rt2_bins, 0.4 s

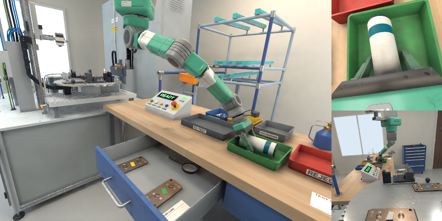R -259 -626 181, -38 -46 -80, -77 63 0, 78. Camera -968 -269 528, 96 8 -28, 10 -99 5

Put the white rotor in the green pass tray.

0 129 128 129 128 128 128 36
